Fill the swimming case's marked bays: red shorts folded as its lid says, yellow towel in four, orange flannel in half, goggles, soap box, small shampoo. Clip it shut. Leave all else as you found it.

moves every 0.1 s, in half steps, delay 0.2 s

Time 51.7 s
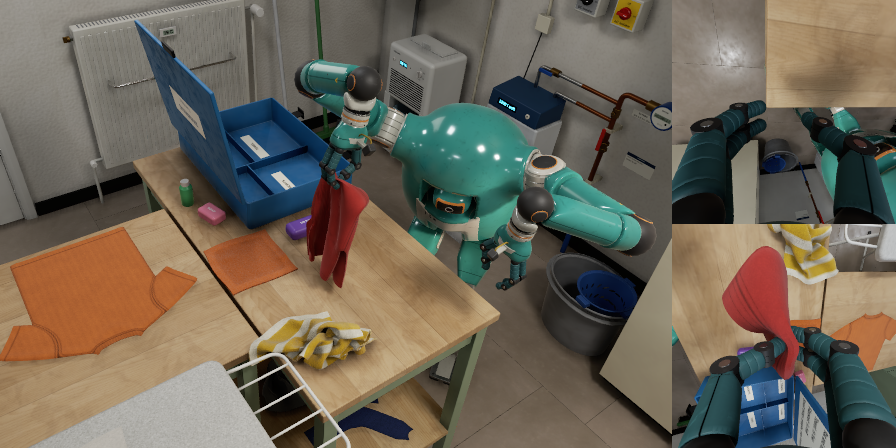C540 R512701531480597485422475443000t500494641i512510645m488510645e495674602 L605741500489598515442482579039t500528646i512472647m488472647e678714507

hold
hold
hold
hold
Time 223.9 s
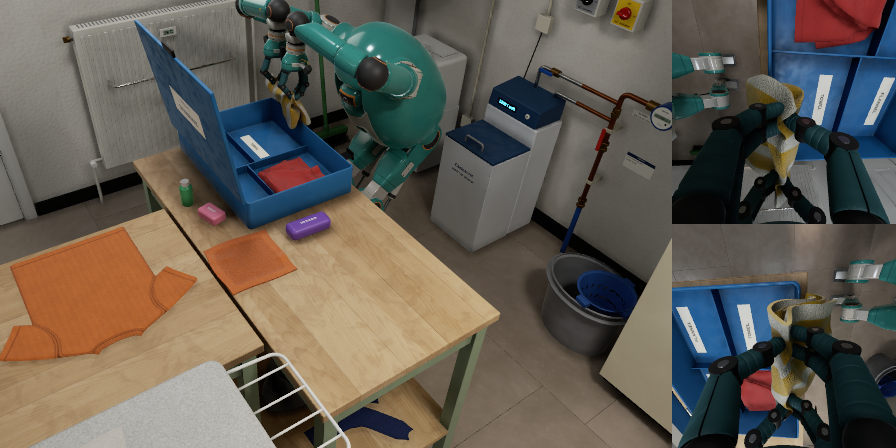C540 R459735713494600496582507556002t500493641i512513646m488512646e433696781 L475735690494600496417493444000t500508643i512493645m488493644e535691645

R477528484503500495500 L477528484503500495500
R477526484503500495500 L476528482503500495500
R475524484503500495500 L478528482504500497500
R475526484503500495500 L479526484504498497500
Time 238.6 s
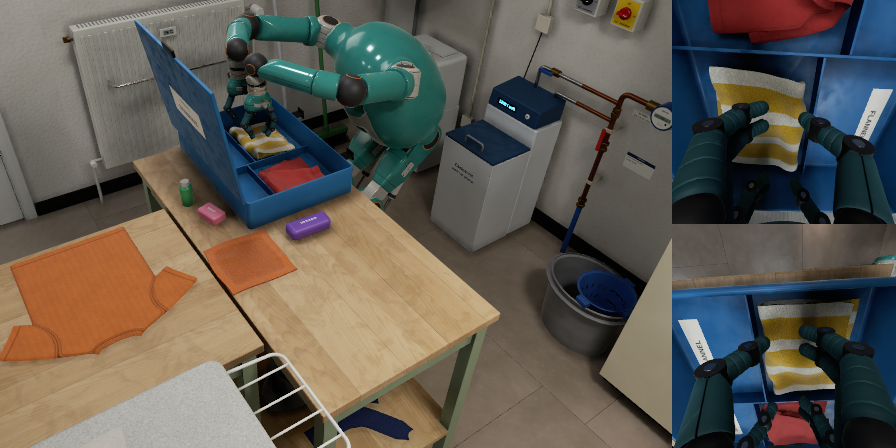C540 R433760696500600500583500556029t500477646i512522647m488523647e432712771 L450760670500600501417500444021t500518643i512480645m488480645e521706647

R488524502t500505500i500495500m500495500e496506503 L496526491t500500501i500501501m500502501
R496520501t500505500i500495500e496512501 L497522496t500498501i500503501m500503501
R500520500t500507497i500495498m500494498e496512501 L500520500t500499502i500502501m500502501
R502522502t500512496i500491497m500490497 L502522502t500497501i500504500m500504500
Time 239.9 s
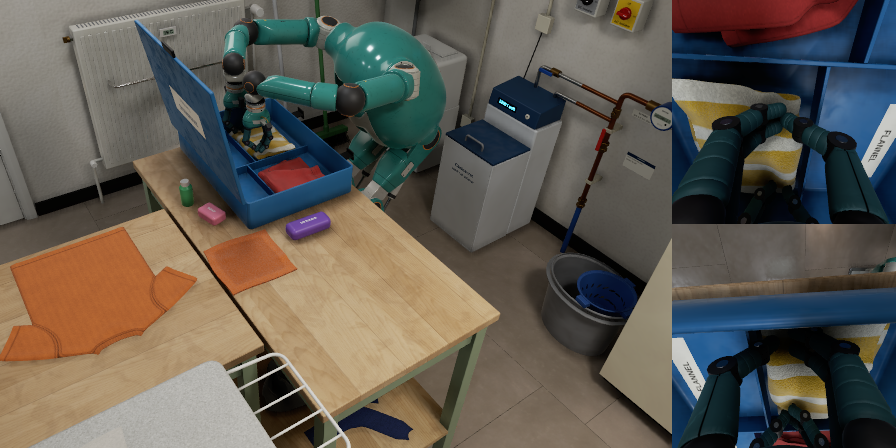C540 R430770697500600500583500556009t500486646i512512647m488513647e430716772 L450771668500600501417500444000t500506643i512493644m488492645e521711646

R500504500 L502504500i500498501m500499501
R500506500 L500506500t500502501
R500506500 L500506500i500499501
R500506500 L500508500
R500506500i500501500m500501500 Li500499501
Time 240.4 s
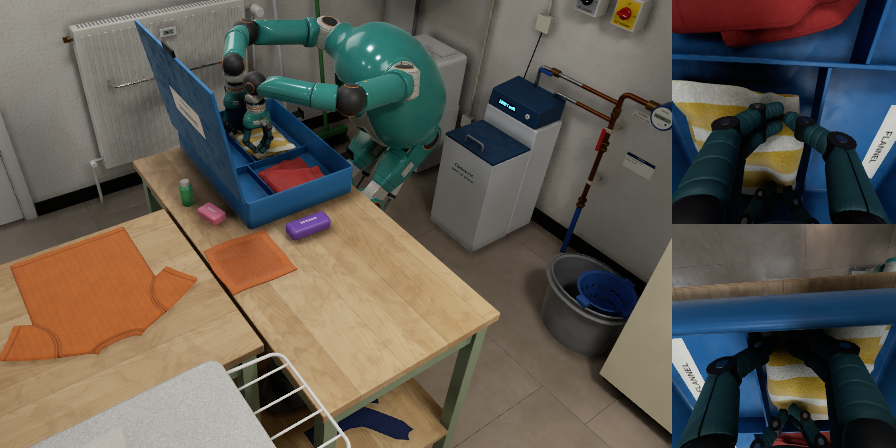C540 R430771697500600500583500556009t500486645i512512647m488513647e430717772 L450771668500600501417500444000t500508644i512492645m488492646e521712646

hold
R500504500t500499500i500502500 L500504500t500502501
hold
Rm500502501
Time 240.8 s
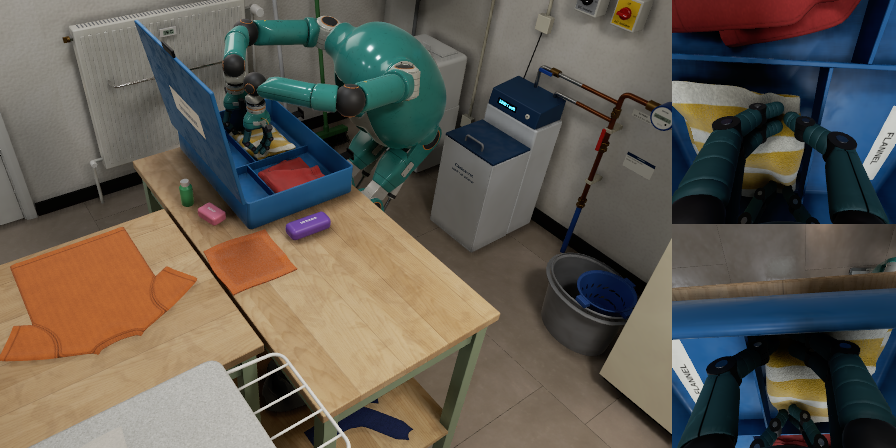C540 R430772697500600500583500556009t500486645i512512646m488512646e430717772 L450772668500600501417500444000t500508644i512492646m488492646e521712645

Ri500502501
Rt500498501
R498500500t500496501i500504501m500504501 L500502500i500498501m500499501
R498488500i500504501 L500490500t500503501i500497501m500498501
R500476502t500495501i500506501m500506501 L502476502t500505501i500495501m500496501
R500466502t500496500m500505500 L504468501t500508501i500492501m500493501
R502464500502500502500i500503500 L504466501t500505500i500496500m500495500
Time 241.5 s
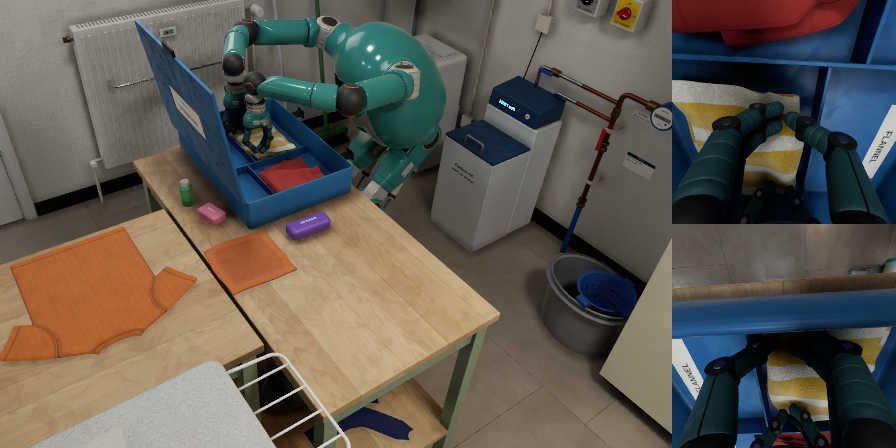C540 R430769697500600500583500556018t500482646i512517647m488517647e430716772 L450769669500600501417500444006t500512645i512489647m488489647e521711646

R502464498t500499500i500501500m500501500 L502464502498500500500t500506500i500495500m500494500
R504464499t500497500i500503500m500503500 L503464504
R510462508498500500500 L508462511498500500500t500506500i500494500m500494500
R517458513498500502500t500497500i500503500m500503500 L515460518498500502500t500504500
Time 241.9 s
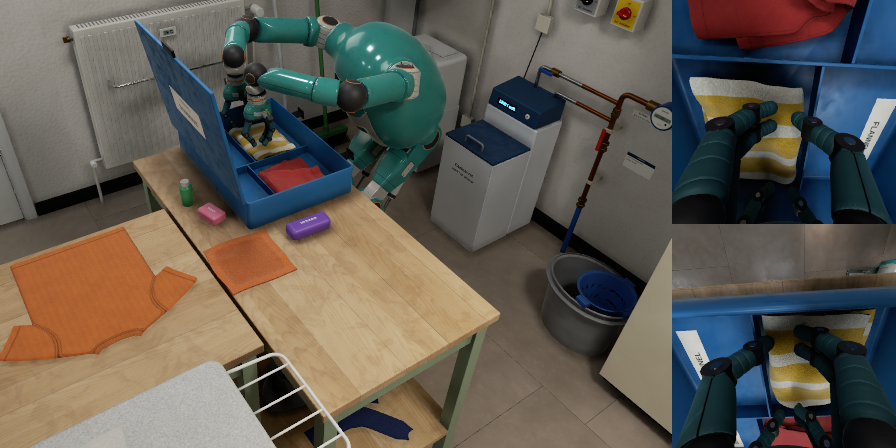C540 R431762697500600501583500556022t500480646i512519647m488519647e431713771 L451762669500600500417500444018t500518645i512484647m488483647e522707646

R519456517497500505500t500496500i500504500m500504500 L518458521496500503500t500506500i500493500m500494500
R519456517e500470520 L514458520497500505500t500504500i500496500
R517456515499500504500t500494500i500506500m500506500 L514458520t500506500i500493500m500493500
R519458515499500504500t500497500i500503500m500503500 L518458521499500504500t500504500i500496500m500496500
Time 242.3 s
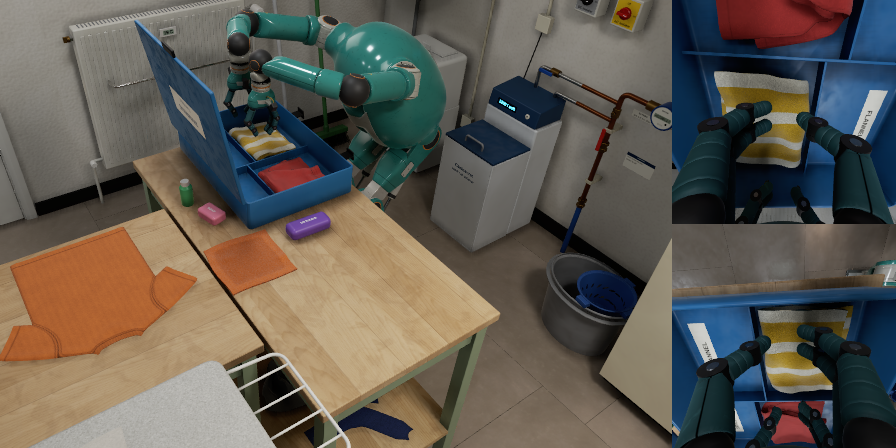C540 R434752700497600499583503556031t500475646i512523647m488523647e431707775 L454753673497600498417496444030t500524645i512477647m488477647e524703646

R526468522497500505500t500496500i500504500m500504500 L523468526497500505500t500505500i500495500m500495500
R532478529495500507500m500503500 L526478534495500507500t500504500i500496500m500496500
R534482532494500509500t500497500i500504500m500504500 L529482537494500509500
R535484534494500509500t500497500 L533480537494500509500t500503500i500497500m500497500
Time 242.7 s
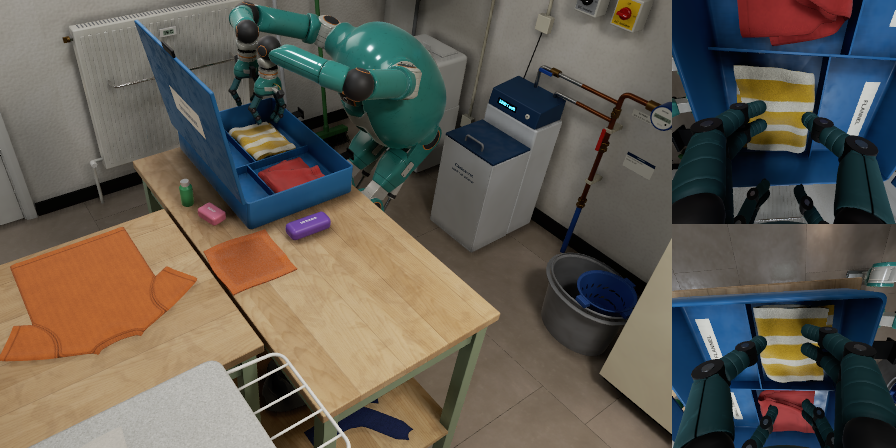C540 R440745706492600495582509556041t500470646i512528647m488528647e430703779 L459746680492600495418490444043t500531645i512471647m488471647e527698646

R535484534493500507500t500497500i500503500m500503500 L534480532494500509500
R532486531495500507500e499480527 L532482531495500507500e518478501
R520492519 L520490519
L507496507
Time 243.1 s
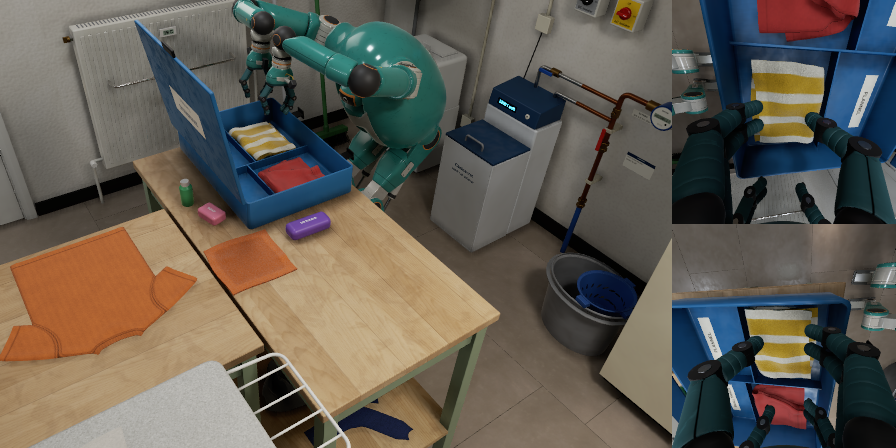C540 R447742712486599491582517555046t500468646i512531647m488531647e429700786 L465742686486599490418483445047t500533645i512469647m488469647e532694645

R500500500 L500502500500500500500
R500500500500498500500
hold
R500500500500500500500
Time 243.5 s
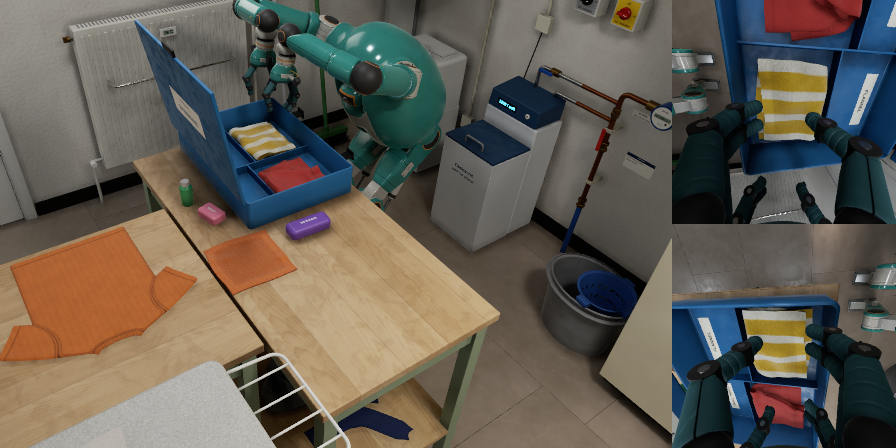C540 R448741713486599491581517556047t500467646i512532647m488532647e430699787 L466742687486598490419482445047t500533645i512469647m488469647e532694645

hold
B500501500
B501504500
B502506500
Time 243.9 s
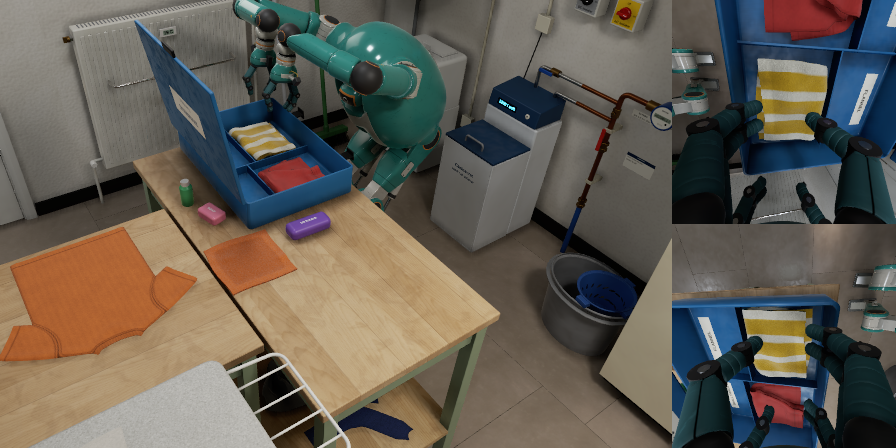C540 R448741713486599491581517556047t500467646i512532647m488532647e430699786 L466742686486598490419482445047t500533645i512469647m488469647e532694645

B503509500
B504512500
B505514499
L502500498 B506516499
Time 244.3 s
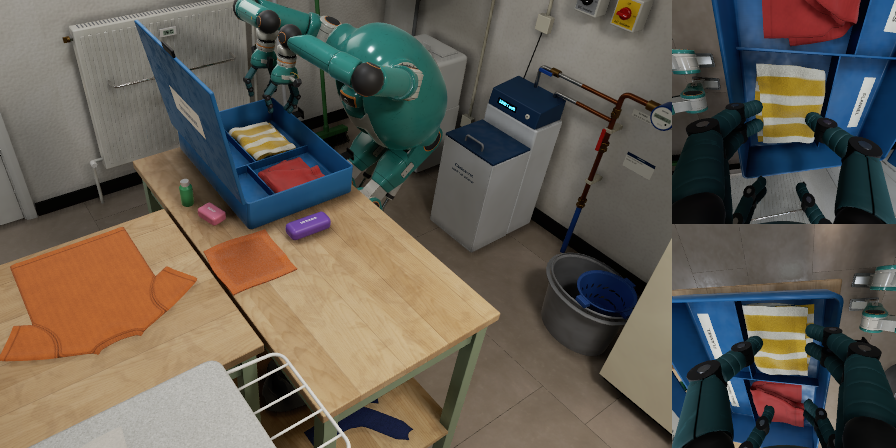C540 R449741708486599491581517556047t500467646i512532647m488532647e431699783 L467742682486598490418482445047t500533645i512469647m488469647e533694642

B506519499
B507521500
B508523500
B508525499
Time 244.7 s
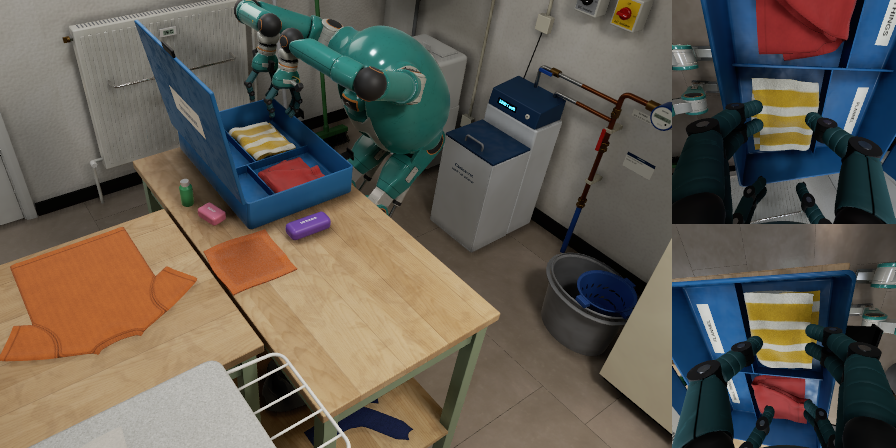C540 R451741702486599491582517555047t500467646i512532647m488532647e433699775 L469742675486598490418482445047t500533645i512469647m488469647e535694634

B509527499
B509529499
B510531499
B511532499
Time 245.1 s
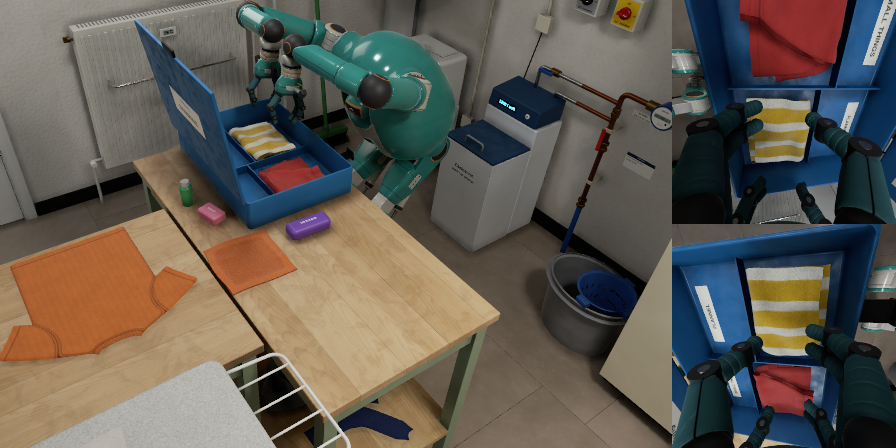C540 R454741690486599491582517555047t500467646i512532647m488532647e436699764 L472742664486598490418482445047t500533645i512469647m488469647e538694622

B512534499
B512536499
B512537499
B512538499
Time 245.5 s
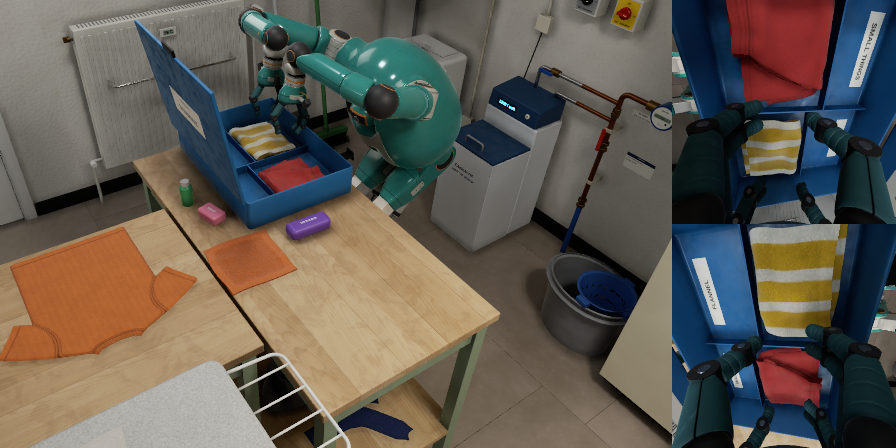C540 R458741676486599491582517555047t500467646i512532647m488532647e440699749 L476742649486598490418482445047t500533645i512469647m488469647e542694607

B512538499
B513539499
B513540499
B514540499
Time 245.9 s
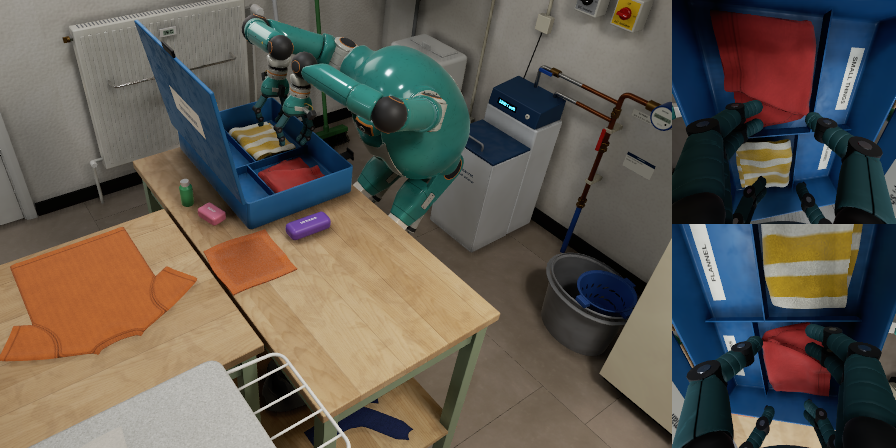C540 R462741659485599491582517555047t500467646i512532647m488532647e445699733 L481742633485598490418482446047t500533645i512469647m488469647e546694591

B514540499
B514541499
B513541499
B513541499
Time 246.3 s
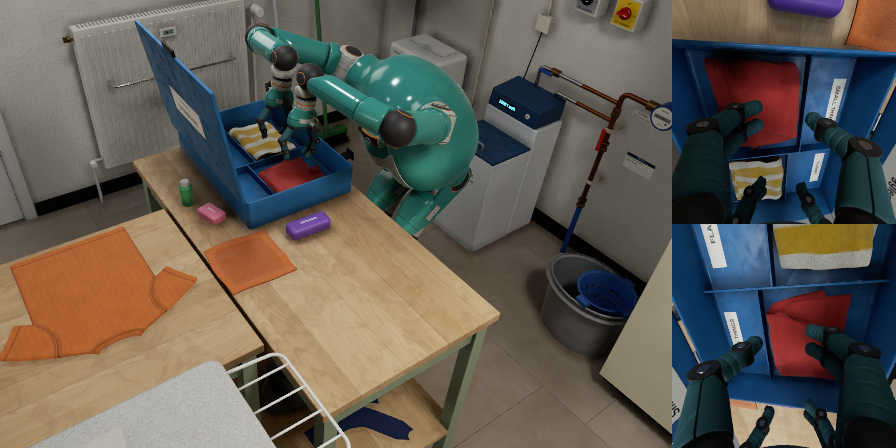C540 R467741642485599491582517554047t500467646i512532647m488532647e450699716 L485742615486598490418482446047t500533645i512469647m488469647e550694573

B513540499
B513539499
B513538499
B513538499
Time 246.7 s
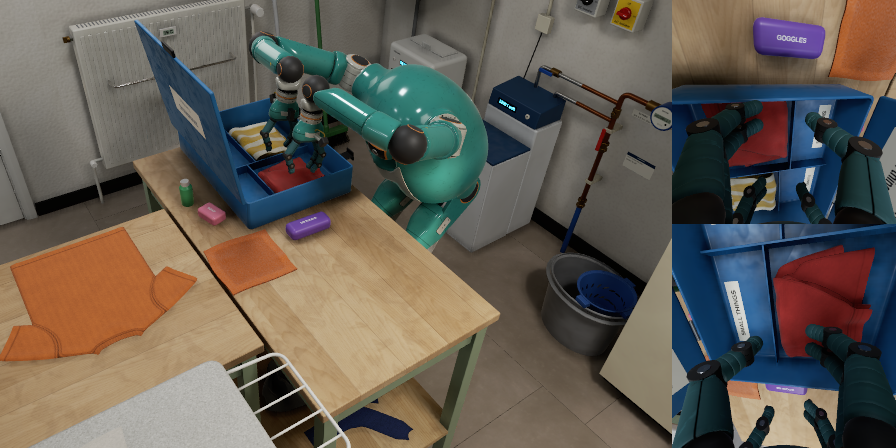C540 R472741622485599491582517554047t500467646i512532647m488532647e454699698 L490742596485598490418482446047t500533645i512469647m488469647e555694556

B512537499
B511535499
R500500502 B511534499
B511533499
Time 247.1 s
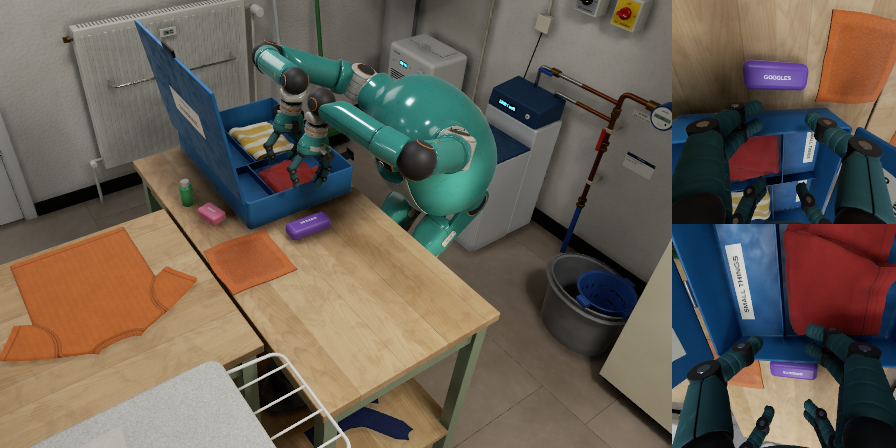C540 R475741609485599491582517554047t500467646i512532647m488532647e459699683 L494742582485598490417482446047t500533645i512469647m488469647e559694539

B510531499
B510529499
B509527499
B508525500
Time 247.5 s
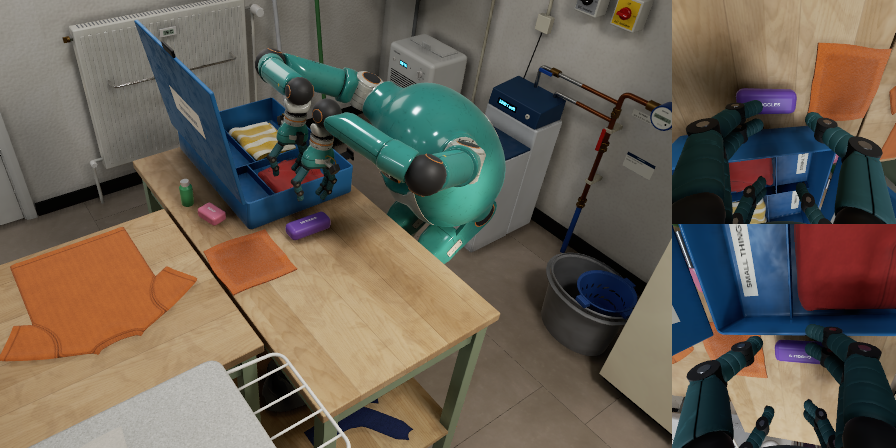C540 R479741594485599491583517554047t500467646i512532647m488532647e462699669 L497742567485598490417482447047t500533645i512469647m488469647e562694526

B508523500
B507521500
B506519499
B505516499
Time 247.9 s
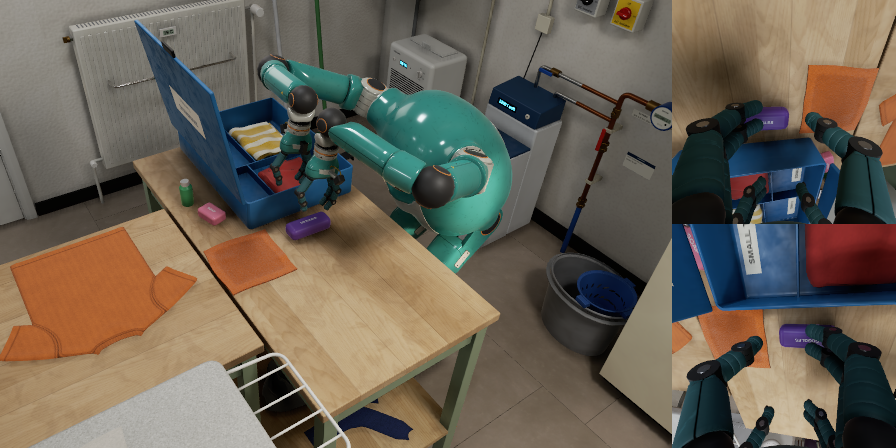C540 R482742584485599491583517554047t500467646i512532647m488532647e465699659 L500742557485598490417482447047t500533645i512469647m488469647e564694515

B505514499
B504512500
B503509500
B502506500
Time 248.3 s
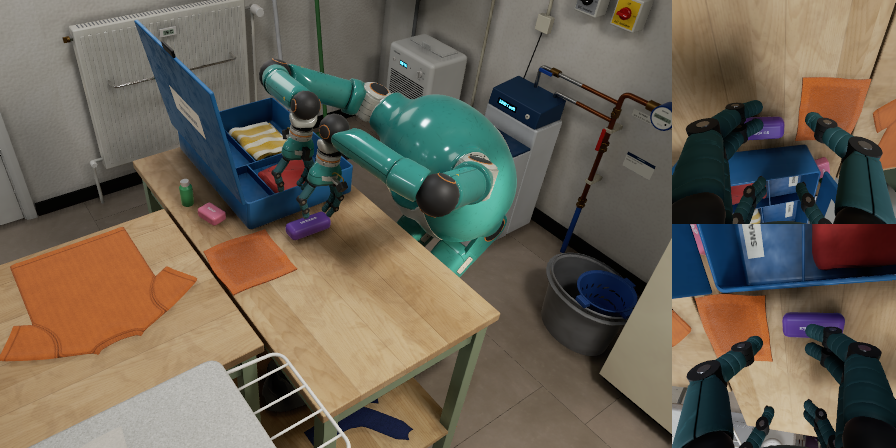C540 R483742579485599491583517553047t500467646i512532647m488532647e467699653 L501742552485598490417482447047t500533645i512469647m488469647e566694509

B501503500
hold
hold
L473514487502500498500t500499500
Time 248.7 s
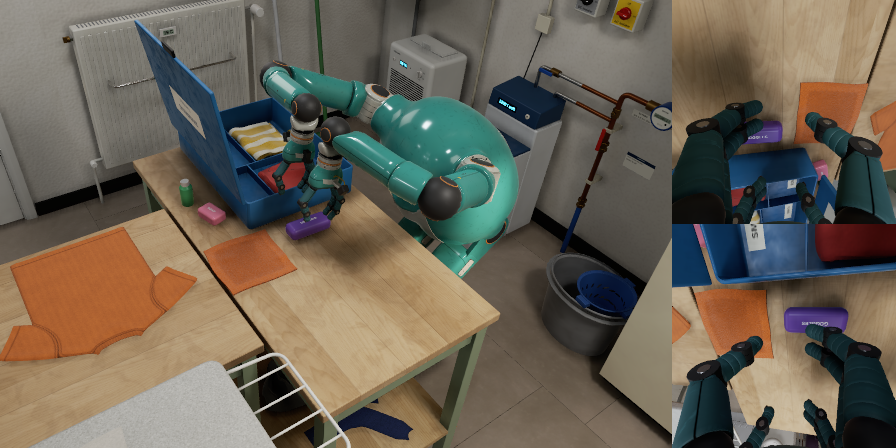C540 R483741577485599491583517553047t500467646i512532647m488532647e467699651 L501742550485598490417482447047t500533645i512469647m488469647e566694507

L444528474503500495500i500501500m500501500
L431536468503500495500t500496499i500504499m500503499
L433532469503500495500t500499500i500501500m500501500
L436530471503500495500t500497500i500503500m500503500
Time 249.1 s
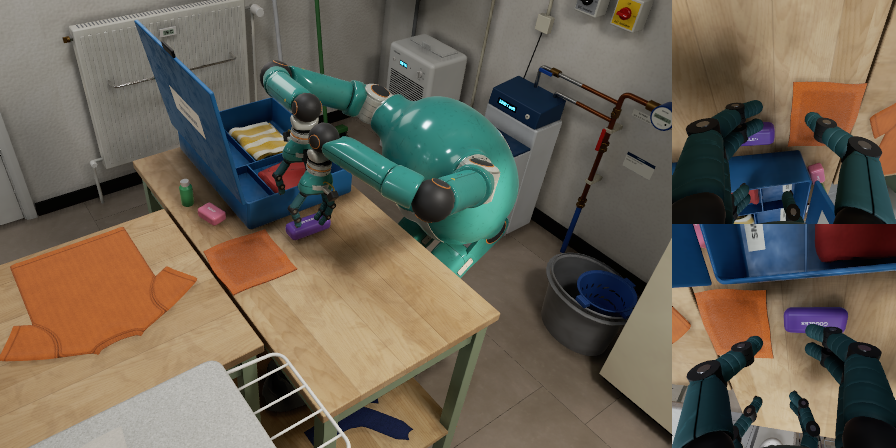C540 R483742577485599491583517553047t500467646i512532647m488532647e467699651 L492747546488599492417486447045t500531645i512470647m488470647e561698509

L436530471503500495500t500500501i500500501m500500501
L435534469i500501500
L437534469502500498500i500499500
L449538475503500495500
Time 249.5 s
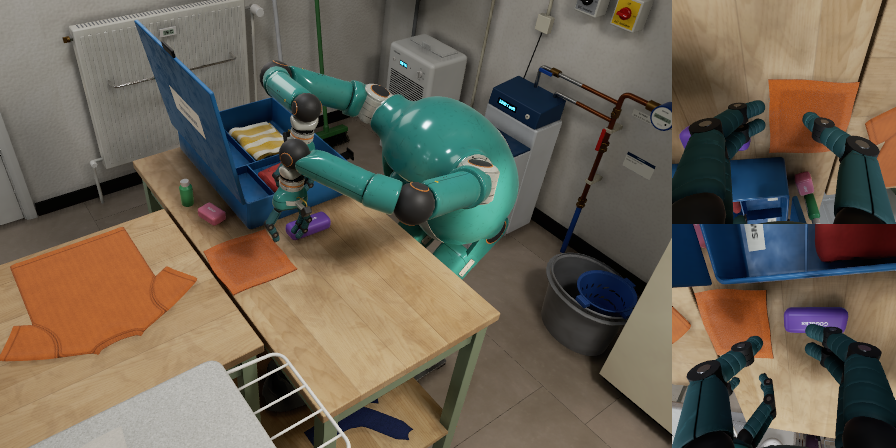C540 R483741577485599491583517553047t500467646i512532647m488532647e467699651 L477754539492600495416491446043t500530646i512471647m488470647e551703514

L463538486503500495500
L468540494503498495500
L468538494503500495500
L470538491505500493500
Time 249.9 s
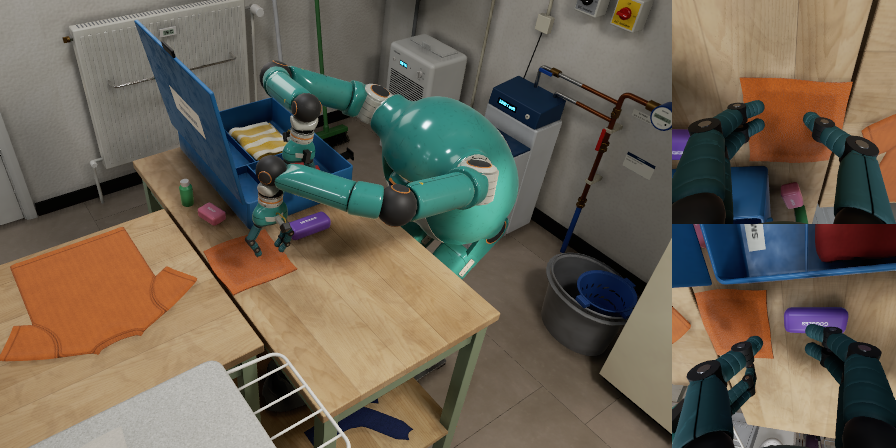C540 R483741577485599491583517553047t500467646i512532647m488532647e467699651 L469761536496600498416495446043t500530646i512470647m488470647e544709520

L472536489503500493500
L481532493502500498500
L491532497
L500530498
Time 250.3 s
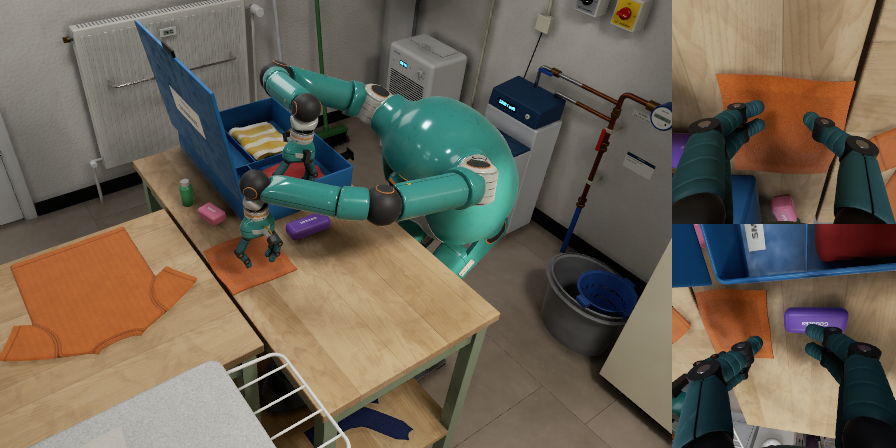C540 R483742577485599491583517553047t500467646i512532647m488532647e467699651 L464769534501600500416501446043t500530646i512470647m488470647e537715526

L502530500
L500520500
hold
hold
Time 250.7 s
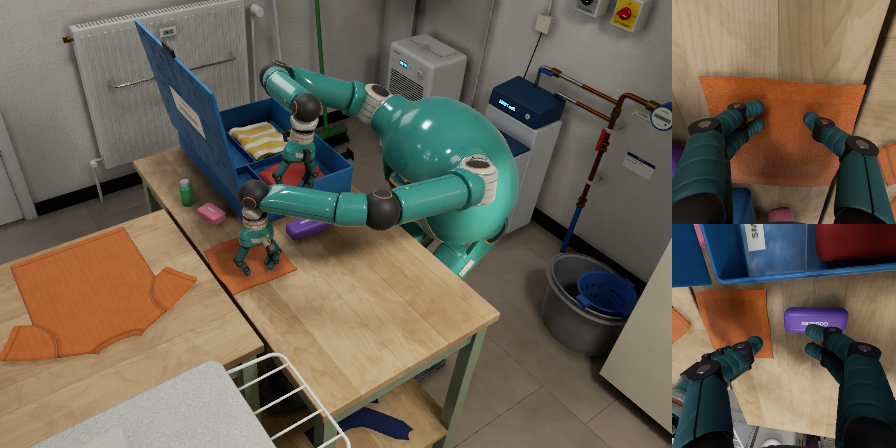C540 R483741577485599491583517554047t500467646i512532647m488532647e467699651 L463775534500600500416500446043t500530646i512470647m488470647e538718525

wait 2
L500502500
L500504500
L500506500
L500506500
